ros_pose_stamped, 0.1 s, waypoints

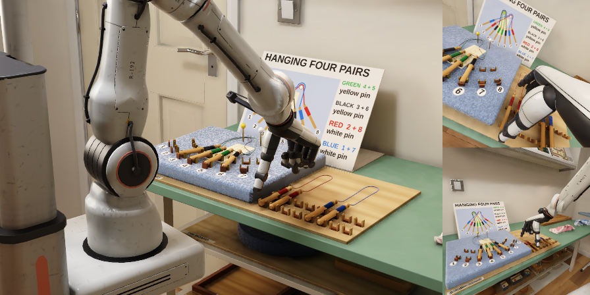R 530 50 73, -4 19 -98, 98 18 -1, 96, tips 21 -14 176, 21 145 177, 9 62 106, -14 57 94, -30 55 85. Camera -602 -1125 713, 60 73 -33, 78 -63 0
pose: {position: {x: 0.5300, y: 0.0497, z: 0.0730}, orientation: {x: -0.636, y: -0.766, z: -0.061, w: 0.078}}
gripper: {position: 0.0959}
thumb: {thumb_x: 0.0209, thumb_y: -0.0136, thumb_z: 0.1758}
index: {index_x: 0.0210, index_y: 0.1451, index_z: 0.1773}
middle: {middle_x: 0.0089, middle_y: 0.0621, middle_z: 0.1057}
ring: {ring_x: -0.0139, ring_y: 0.0569, ring_z: 0.0940}
little: {little_x: -0.0301, little_y: 0.0554, little_z: 0.0846}

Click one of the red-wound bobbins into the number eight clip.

pose: {position: {x: 0.5305, y: 0.0499, z: 0.0706}, orientation: {x: -0.631, y: -0.770, z: -0.059, w: 0.076}}
gripper: {position: 0.0962}
thumb: {thumb_x: 0.0212, thumb_y: -0.0140, thumb_z: 0.1751}
index: {index_x: 0.0209, index_y: 0.1467, index_z: 0.1772}
middle: {middle_x: 0.0089, middle_y: 0.0620, middle_z: 0.1057}
ring: {ring_x: -0.0139, ring_y: 0.0569, ring_z: 0.0941}
little: {little_x: -0.0299, little_y: 0.0554, little_z: 0.0846}
